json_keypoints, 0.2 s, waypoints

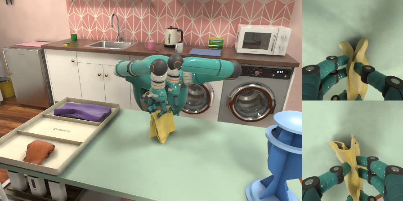R 551 135 928, -9 -4 -100, -50 -86 8, 6, tips 0 -10 143, 12 11 145, -12 13 145. L 483 173 929, 1 -9 -100, 52 85 -8, 4, tips 0 9 143, 12 -12 145, -12 -11 145. Base. Camera 1433 367 1408, -88 -26 -41, -29 96 1
{"right": {"points": [561.9, 139.5, 1047.4, 557.9, 146.0, 926.9, 545.1, 124.0, 928.9], "thumb": [0.0, -10.5, 142.8], "index": [11.5, 11.4, 144.6], "middle": [-11.5, 12.8, 145.0]}, "left": {"points": [482.0, 184.3, 1048.1, 489.4, 183.3, 927.7, 476.8, 162.6, 929.6], "thumb": [0.0, 9.4, 142.6], "index": [11.5, -12.5, 145.3], "middle": [-11.5, -11.5, 145.4]}, "base": [0.0, 0.0, 0.000]}

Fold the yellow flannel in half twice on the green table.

{"right": {"points": [550.1, 123.2, 1072.5, 546.6, 128.6, 952.2, 533.4, 113.5, 953.6], "thumb": [0.0, 8.0, 133.0], "index": [11.5, -3.3, 138.3], "middle": [-11.5, -3.2, 138.0]}, "left": {"points": [478.5, 181.9, 1073.2, 485.2, 179.2, 953.0, 471.4, 163.7, 954.4], "thumb": [0.0, -8.7, 133.0], "index": [11.5, 5.3, 137.3], "middle": [-11.5, 4.6, 137.8]}, "base": [0.4, 0.1, 0.000]}
